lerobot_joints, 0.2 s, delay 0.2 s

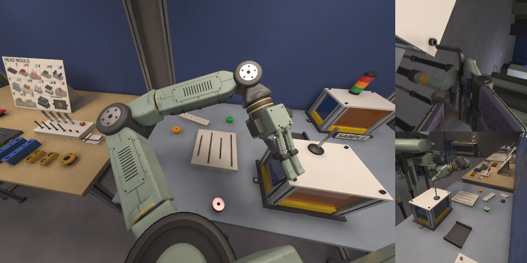R joints -23 98 67 120 18 82 -25, 328 -269 223, -83 -14 -53, -52 -11 85, 4. Torso joints 618. Base. Camera 234 -22 501, 69 -19 -70, -27 -96 0
{"j1.pos": -23.2, "j2.pos": 98.0, "j3.pos": 67.5, "j4.pos": 120.0, "j5.pos": 18.0, "j6.pos": 81.6, "j7.pos": -24.9, "grip.pos": 4, "t1.pos": 618.3, "forward.pos": 0.0, "left.pos": 0.0, "turn_left.pos": 0.0}

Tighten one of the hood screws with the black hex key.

{"j1.pos": -22.9, "j2.pos": 97.0, "j3.pos": 68.0, "j4.pos": 120.9, "j5.pos": 18.0, "j6.pos": 80.3, "j7.pos": -24.7, "grip.pos": 0, "t1.pos": 618.4, "forward.pos": 0.0, "left.pos": 0.1, "turn_left.pos": 0.0}
